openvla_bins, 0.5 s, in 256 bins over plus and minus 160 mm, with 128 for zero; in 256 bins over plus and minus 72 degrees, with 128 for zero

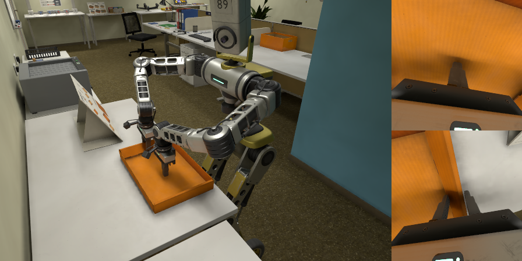R -238 70 1274, -10 77 63, -51 -58 64, 36. L -128 180 1120, 0 87 49, -51 -42 75, 0. Base. Camera 727, 0 -87 -50

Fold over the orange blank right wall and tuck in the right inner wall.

126 133 135 129 128 128 84 128 128 128 128 128 128 0 128 128 128
